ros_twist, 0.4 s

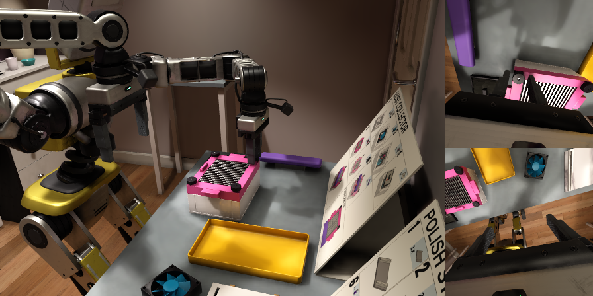R 282 -192 1064, 0 0 -100, 0 -100 0, 110. L 437 129 900, 0 -1 -100, -5 -100 1, 37. Base. Camera 710 -734 1351, -35 83 -43, 93 36 -6

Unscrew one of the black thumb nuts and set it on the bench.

right_twist: {linear: {x: 0.000, y: 0.000, z: 0.000}, angular: {x: 0.00, y: 0.00, z: 0.00}}
right_gripper: {position: 0.110}
left_twist: {linear: {x: -0.001, y: -0.001, z: 0.000}, angular: {x: -0.01, y: -0.02, z: -1.16}}
left_gripper: {position: 0.037}
cmd_vel: {linear: {x: 0.000, y: 0.000}, angular: {z: 0.000}}
